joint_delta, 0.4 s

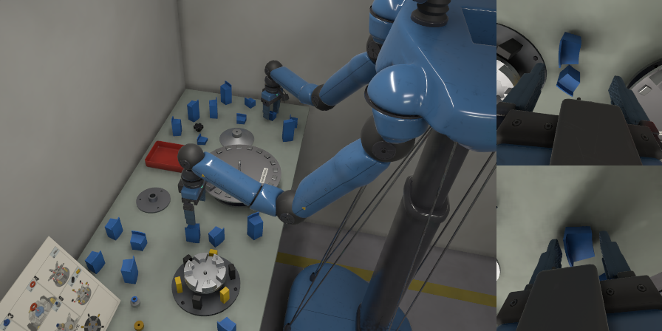R joints 44 29 60 0 -89 -13, 462 -580 26, 0 0 -100, -51 -86 0, 56. L joints -9 25 86 0 -111 9, 572 141 131, 0 0 -100, 0 -100 0, 94. Torso joints 773. Base. Camera 218 987 1159, 16 -72 -68, -97 -23 2

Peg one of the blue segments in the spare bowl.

R500500500500500500460 L500500500500500500500
